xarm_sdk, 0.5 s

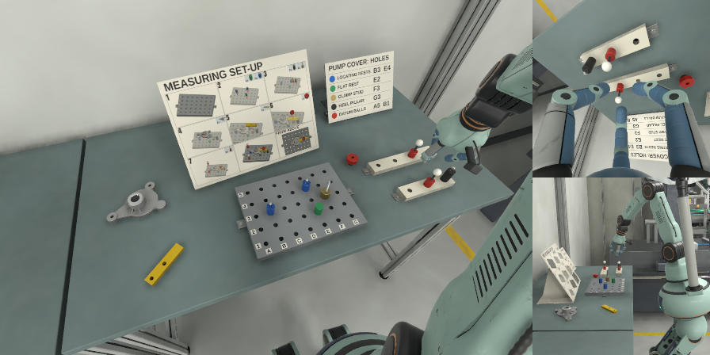R 341 -359 152, 25 -22 -94, 79 61 7, 37, tips 0 -27 146, 23 13 146, -23 14 146. Base. Head -18 52. Camera 45 188 624, 59 -19 -79, -31 -95 0
arm.set_servo_cartesian([341.3, -359.0, 151.9, 175.9, 18.9, 126.0])
arm.set_gripper_position(223)
arm.move_thumb(0.0, -26.7, 146.4)
arm.move_index(23.1, 13.0, 146.4)
arm.move_middle(-22.9, 13.6, 146.5)
base.move(0.0, 0.0, 0.0)
head.move(-17.8, 52.0)

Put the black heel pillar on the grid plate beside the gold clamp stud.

arm.set_servo_cartesian([328.4, -448.1, 104.5, 180.3, 1.0, 148.7])
arm.set_gripper_position(221)
arm.move_thumb(0.0, -27.0, 146.3)
arm.move_index(22.9, 12.9, 146.4)
arm.move_middle(-22.8, 13.5, 146.5)
base.move(-0.2, 0.0, 0.0)
head.move(-17.7, 52.0)
